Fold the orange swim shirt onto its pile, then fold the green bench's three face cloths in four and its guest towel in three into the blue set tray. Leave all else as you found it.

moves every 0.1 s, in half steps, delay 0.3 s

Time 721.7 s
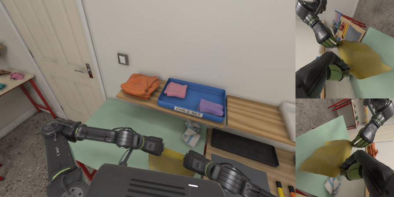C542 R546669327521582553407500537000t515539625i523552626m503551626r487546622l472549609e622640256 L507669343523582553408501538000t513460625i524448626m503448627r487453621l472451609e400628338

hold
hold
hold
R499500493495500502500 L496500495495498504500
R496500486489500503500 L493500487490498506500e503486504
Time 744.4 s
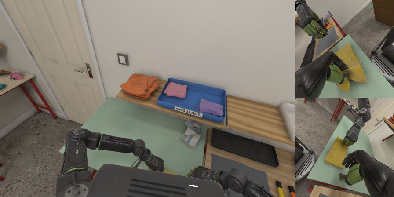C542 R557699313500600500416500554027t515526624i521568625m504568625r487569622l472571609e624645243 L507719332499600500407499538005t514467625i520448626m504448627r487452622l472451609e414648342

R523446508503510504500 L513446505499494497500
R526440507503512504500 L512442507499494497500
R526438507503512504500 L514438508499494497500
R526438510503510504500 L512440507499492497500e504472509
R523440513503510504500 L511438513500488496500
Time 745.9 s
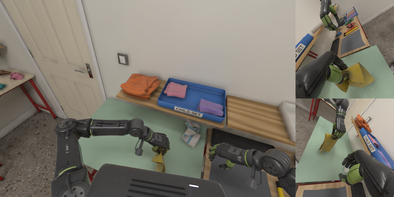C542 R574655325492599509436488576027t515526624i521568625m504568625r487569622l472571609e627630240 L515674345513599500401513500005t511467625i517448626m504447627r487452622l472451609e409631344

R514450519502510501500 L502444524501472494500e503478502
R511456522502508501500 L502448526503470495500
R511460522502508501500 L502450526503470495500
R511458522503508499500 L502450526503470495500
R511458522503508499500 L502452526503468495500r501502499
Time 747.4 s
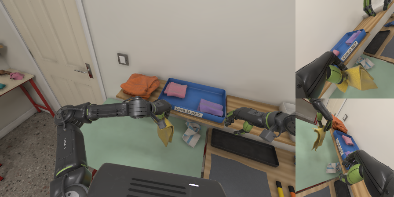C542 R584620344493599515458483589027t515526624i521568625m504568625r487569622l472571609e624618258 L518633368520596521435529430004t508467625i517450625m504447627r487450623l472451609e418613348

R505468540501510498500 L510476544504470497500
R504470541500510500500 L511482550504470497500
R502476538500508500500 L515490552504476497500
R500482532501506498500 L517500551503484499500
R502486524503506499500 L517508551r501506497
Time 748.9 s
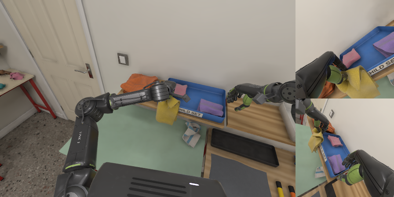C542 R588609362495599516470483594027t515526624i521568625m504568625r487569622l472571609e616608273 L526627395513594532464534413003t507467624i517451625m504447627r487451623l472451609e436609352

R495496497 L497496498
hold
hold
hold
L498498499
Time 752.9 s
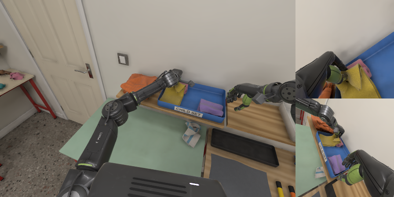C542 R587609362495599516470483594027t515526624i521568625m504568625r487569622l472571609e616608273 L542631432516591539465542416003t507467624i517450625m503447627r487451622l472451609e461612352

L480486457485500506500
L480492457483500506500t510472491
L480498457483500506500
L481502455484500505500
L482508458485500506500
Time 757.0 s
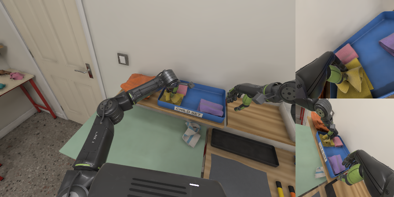C542 R587609362495599516470483594027t515526624i521568625m504568625r487569622l472571609e616608273 L535640415504600509462510408004t508468625i518452625m503448627r487452622l472450609e457612353

L496504495t505518500i501474498m500484499r501484499
L496500495497500501500t502514499i501483497m500490499r501490499l502492499
Lt500504500i501490498l501495499
L497496498t499499500m500498500
hold
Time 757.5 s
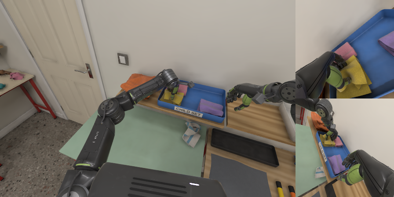C542 R587609362495599516470483594027t515526624i521568625m504568625r487569622l472571609e616608273 L535641414503600506462506408049t516486624i521421624m504424625r487424622l472423610e457612353

L498498499
Lt500496500i499501501r500504500l500504500
L497490498t500491500i499504502m500501500
L497482496t501489499i499506501m500502500
L497472496502500501500t500503500i500504501m500499500r500497500l500497500
L497464496m500499500
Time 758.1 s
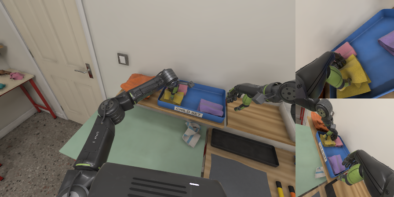C542 R587609362495599516470483594027t515526624i521568625m504568625r487569622l472571609e616608273 L534640415503600506462506408042t515478624i521420625m504423625r487425622l473424609e458611352

L496460495
L497462494503498499500
L497464494504500497500
L497464494504500497500
L495470493503500499500
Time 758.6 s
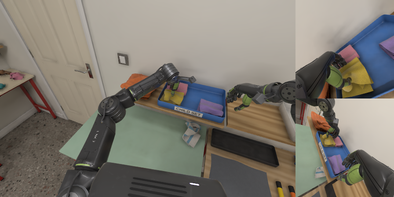C542 R587609362495599516470483594027t515526624i521568625m504568625r487569622l472571609e616608273 L534631414503600508463508408045t515483624i521423626m504423625r487422622l472420609e459607352

L497478494503500499500
L497486496
hold
hold
hold
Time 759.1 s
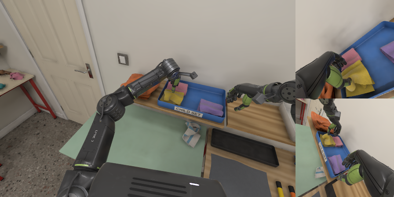C542 R587609362495599516470483594027t515526624i521568625m504568625r487569622l472571609e616608273 L534625413504599510463510408045t515483624i521423626m504423625r487422622l472420609e459605351

L497502498t500495500i500505500m500505500r500505500l500505500
L495506497503500499500
L492510498t500495500i500506500m500505500r500505500l500505500
L492514498503500499500t500496500i500506500m500505500r500505500l500505500
L492518498504500497500t500497500i500506500m500505500r500505500l500505500e486508504
L493520496t500497500i500506500m500505500r500505500l500505500
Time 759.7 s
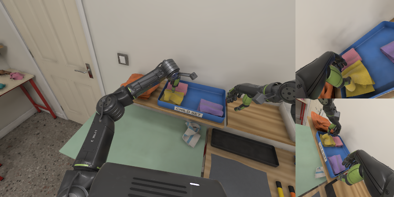C542 R587609362495599516470483594027t515526624i521568625m504568625r487569622l472571609e616608273 L534627413504599511463511408036t515479624i521428626m504428625r487427622l472425609e457606352

L490518497504500497500t500497500i500506500m500505500r500505500l500505500
L492520498t500496500i500506500m500505500r500505500l500505500
L493520496503500499500t500496500i500506500m500505500r500505500l500505500
L495520497505500498500t500496500i500506500m500505500r500505500l500505500
L496520495t500496500m500505500r500505500l500505500
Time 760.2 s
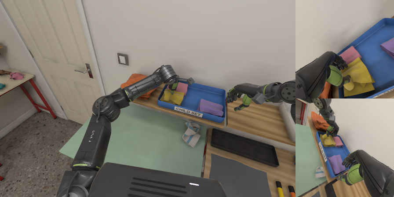C542 R587609362495599516470483594027t515526624i521568625m504568625r487569622l472571609e616608273 L532632413506599514463515408022t515474624i521438626m504436625r487435622l472433609e452609353

L494518494503500499500t500496500m500505500r500505500l500505500
L494516494t500496500
L496516495t499495500
L496512495t499495500
L496508495t500496499i500504499m500501500r500507500l500507500
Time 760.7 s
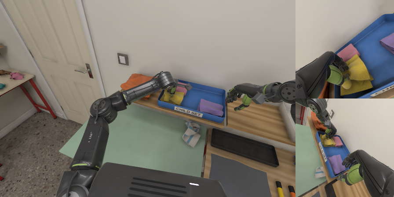C542 R587609362495599516470483594027t515526624i521568625m504568625r487569622l472571609e616608273 L532638413506598517463518409010t516468624i521444626m504443625r487442622l472441609e449612353

L497504498t501490497i500508498m500504499r500508500l500508500
Lt501486495i499510497m500505498
Lt501490497i499507498
Lt500494498i500505498m500502499r500502500
Lt500496499i500504499m500502500l501501500
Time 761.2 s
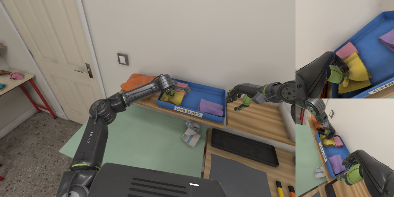C542 R587609362495599516470483594027t515526624i521568625m504568625r487569622l472571609e616608273 L531640412506598517463518409001t516462624i521447625m504446625r487450622l472449609e448613353

L497500496t500498499i500503499m500501500
L495500493t500499500
L492500489m500501500r500501500l500501500
L491500488t500499500i500502500
L490500485i500501500
L489500482
L491498483
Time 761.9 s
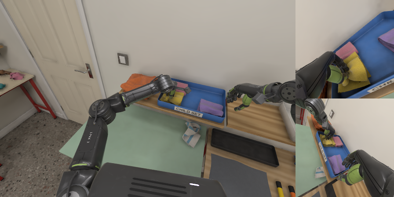C542 R587609362495599516470483594027t515526624i521568625m504568625r487569622l472571609e616608273 L530640411506598517463518409002t516464624i521448625m504446625r487452622l473451609e447613353

L493498487
L494500490
L497500494
Lt500499500
hold
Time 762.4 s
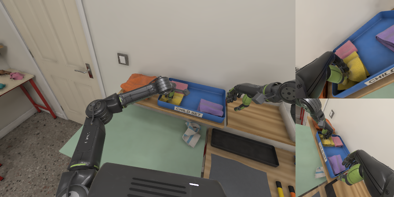C542 R587609362495599516470483594027t515526624i521568625m504568625r487569622l472571609e616608273 L529640407507598517463518409002t516464624i521448626m504446625r487452622l473451609e444614353

hold
L497490498
L497480498
L497470496498502499500e505482498
L498464499e508476498
L495462502i500501500
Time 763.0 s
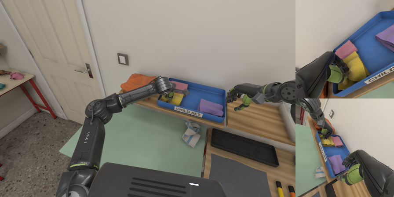C542 R587609362495599516470483594027t515526624i521568625m504568625r487569622l472571609e616608273 L528638407506598516463517409002t516464625i521448626m504447625r487452622l473451609e444613353

L494462503497500501500
L492462507
L491464509497500501500i500494500m500496500r501494500l500492500
L499500497500500500500i500495500
Lr500494500l500494500
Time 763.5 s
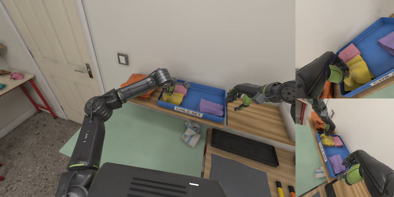C542 R587609362495599516470483594027t515526624i521568625m504568625r487569622l472571609e616608273 L528629408506599514462515409000t516463624i521449626m504447625r487452622l473451609e446608353

Lr500495500l500496500
hold
hold
hold
hold
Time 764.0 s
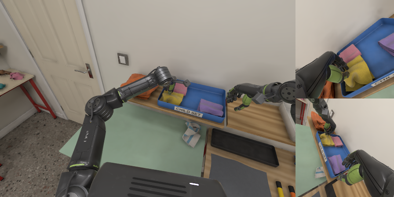C542 R587609362495599516470483594027t515526624i521568625m504568625r487569622l472571609e616608273 L528630408506599514462515409005t516463624i521444626m504443625r488443622l473441609e446608353

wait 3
Lt499501500i500498500m500499500r500499500l500499500
L497498496500506500500t499503500i500497500m500497500r500497500l500497500
L497498496497512501500
L497498496496520503500
L497498496495526504500
L497498496494530506500
L498498495494532506500
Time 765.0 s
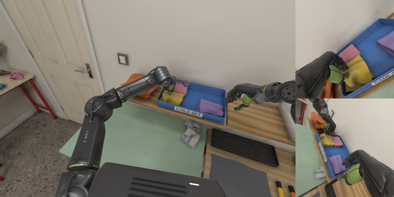C542 R587609362495599516470483594027t515526624i521568625m504568625r487569622l472571609e616608273 L528630408506599512456514411010t515466624i521441625m504441625r488441622l472438609e445608353

L500500496493534505500
L500500496493534505500
L498500495493534505500
L499498493493534505500
L499502493494534506500
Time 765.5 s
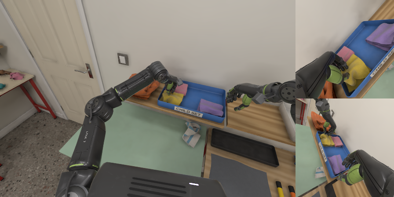C542 R587609362495599516470483594027t515526624i521568625m504568625r487569622l472571609e616608273 L528630407503600505429505429011t515466624i521441626m504440625r488440622l472438609e446610353

L498504495497534505500
L498508495497534505500
L500510496496534507500
L501512494496534507500
L499512493499532506500
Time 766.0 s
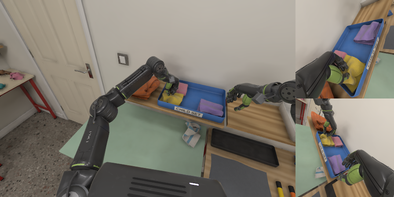C542 R587609362495599516470483594027t515526624i521568625m504568625r487569622l472571609e616608273 L528631406498600500411498455011t515466624i521441626m504440625r488440622l472438609e452610353

L498514495499528506500
L498518495497522505500
L498520495499512502500
L496520495
L495516497
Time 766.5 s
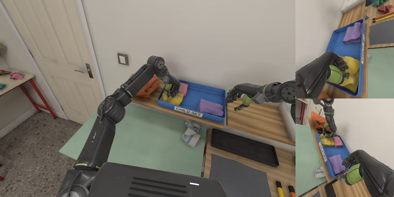C542 R587609362495599516470483594027t515526624i521568625m504568625r487569622l472571609e616608273 L528635405492600498402492480011t515466624i521441626m504440625r488440622l472438609e460610352

L497512498500500500500e498498499
L497506496e503496499
hold
L497500496
Lm500500501
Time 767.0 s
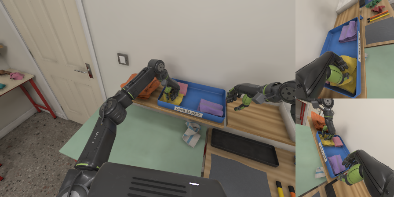C542 R587609362495599516470483594027t515526624i521568625m504568625r487569622l472571609e616608273 L528640405492600499402492483011t515466624i521441626m504441625r488440622l472438609e458612352

Lt501506500i500494500m500494501r499493499l500494500
L490500497502500497500t501507500m500493501r499492499
L487500495501500494500t501507500m500492500r499492499
L487500495t500503500r500497500
Lt499500500m501497500r501501501
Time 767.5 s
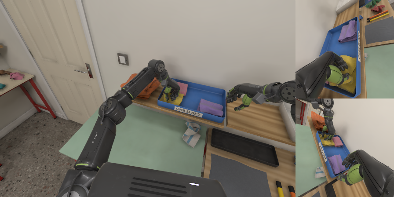C542 R587609362494599516470483594027t515526624i521568625m504568625r487569622l472571609e616608273 L527640405493600499402493483021t515471624i521436625m504435626r487434621l472433609e457612353

hold
L499498497t500499500
Lm500501500r500502500
hold
L497498498t500503500i500497500m499498500r500498500l500497500
